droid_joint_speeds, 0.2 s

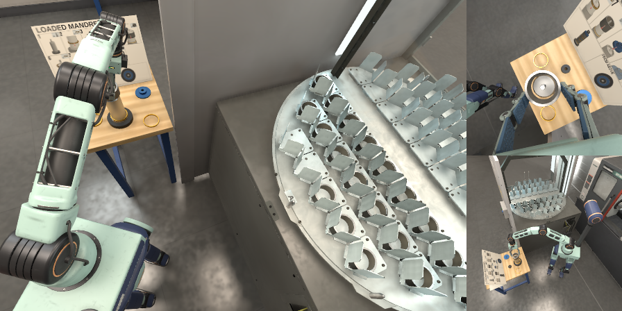R joints 89 58 24 56 -5 71 81, 230 -614 214, 25 11 -96, 42 -91 1, 77. Torso joints 440. Base. Camera -304 -13 1032, -1 -48 -88, -96 -23 14

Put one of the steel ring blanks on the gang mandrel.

[0.05, 0.07, 0.10, 0.05, -0.11, -0.09, 0.04, 0.52, -0.010, 0.000, 0.000, 0.00]
